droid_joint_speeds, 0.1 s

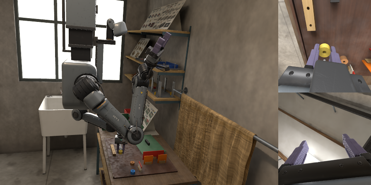R joints 42 7 -21 136 49 -5 -39, 394 -308 923, 26 -46 85, 53 80 27, 94. L joints -16 10 -33 109 32 -90 83, 282 129 75, 0 0 -100, 99 -14 0, 30. Torso joints 626. Base. Camera 86 -1277 914, 20 95 -25, 98 -19 8

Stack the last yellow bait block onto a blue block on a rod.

[0.00, 0.00, 0.00, 0.00, 0.00, 0.00, 0.00, 0.00, -0.27, -0.21, 0.86, 0.17, -0.19, -0.01, -0.69, 1.00, 0.000, 0.000, 0.000, 0.00]
